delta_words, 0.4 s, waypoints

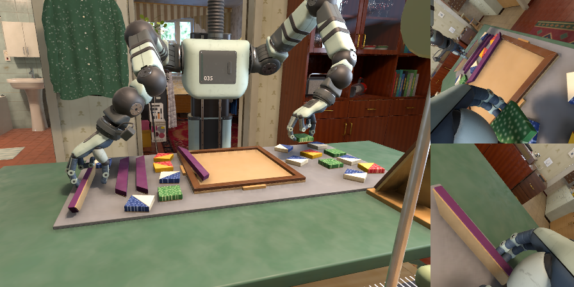R -285 264 596, 1 100 -1, -97 0 -26, 41, tips 13 12 104, 20 66 105, 5 66 106, -9 34 55. L 265 211 822, 0 100 0, 97 0 26, 45, tips 13 -9 104, 20 -67 105, 5 -67 105, -8 -36 47. Base. Camera 297, 0 28 96, 100 -1 0

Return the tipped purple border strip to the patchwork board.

R right 19 up 8 away 5 open 1t500499500i500500500m500500500r500500500 L right 0 close 15t501482497i499510499m501508498r500500500 B500500500
